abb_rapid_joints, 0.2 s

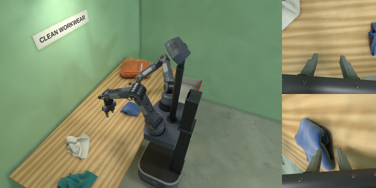R joints 54 60 45 103 -32 42 0, 429 -181 859, -3 64 -77, 3 -76 -64, 34. L joints -17 16 -17 108 -18 54 -1, 430 233 1062, 8 -2 -100, -20 -98 0, 50. Torso joints 581. Base. Camera -221 1014 2184, 32 -66 -68, -91 -42 -1
T_ROB_R: MoveAbsJ [54.4,60.2,45.2,103.0,-31.8,41.8,0.2], vmax, fine, tool0;
T_ROB_R: g_MoveTo 33.6;
T_ROB_L: MoveAbsJ [-17.4,15.7,-17.2,107.9,-17.7,53.8,-1.4], vmax, fine, tool0;
T_ROB_L: g_MoveTo 50.3;
Set_torso [581.0];
Set_base [0.0,0.0,0.0];

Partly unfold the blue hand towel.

T_ROB_R: MoveAbsJ [55.3,58.5,46.5,102.9,-30.5,43.8,-0.4], vmax, fine, tool0;
T_ROB_L: MoveAbsJ [-17.4,15.8,-17.2,107.8,-17.7,53.8,-1.4], vmax, fine, tool0;
Set_base [0.0,-0.2,0.0];
